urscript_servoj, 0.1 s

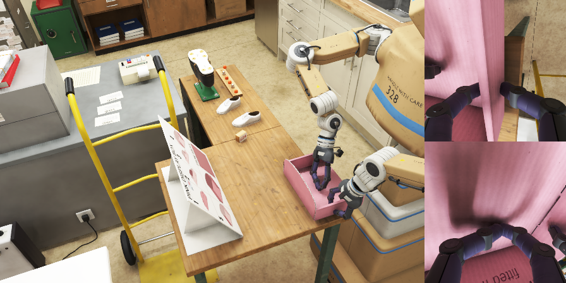R joints 91 12 -114 108 -39 -30 81, 397 2 14, 36 43 -83, -15 90 40, 0, tips 0 2 142, 0 10 147. L joints 97 28 -111 108 -51 -7 78, 405 119 29, 17 -30 -94, 3 95 -30, 14, tips 0 12 143, 0 -18 146. Torso joints 455. Base. Camera 930 716 1026, -17 -73 -67, -94 31 -10
servoj([1.5954, 0.2016, -1.9954, 1.8784, -0.6864, -0.5252, 1.4149]) # right
rq_move(255) # right
set_thumb([0.000, 0.002, 0.142]) # right
set_index([0.000, 0.010, 0.147]) # right
servoj([1.7015, 0.4802, -1.9451, 1.8786, -0.8914, -0.1243, 1.3548]) # left
rq_move(227) # left
set_thumb([0.000, 0.012, 0.143]) # left
set_index([0.000, -0.018, 0.146]) # left
set_torso([0.455])
set_base([0.000, 0.000, 0.0000])

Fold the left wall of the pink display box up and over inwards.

servoj([1.5869, 0.1909, -2.0034, 1.8640, -0.6918, -0.5214, 1.4117]) # right
set_thumb([0.000, 0.020, 0.130]) # right
set_index([0.000, -0.031, 0.119]) # right
servoj([1.6661, 0.5615, -1.9309, 1.8940, -0.8134, -0.1099, 1.2870]) # left
rq_move(254) # left
set_thumb([0.000, -0.007, 0.133]) # left
set_index([0.000, 0.019, 0.124]) # left
set_base([0.000, 0.000, -0.0004])
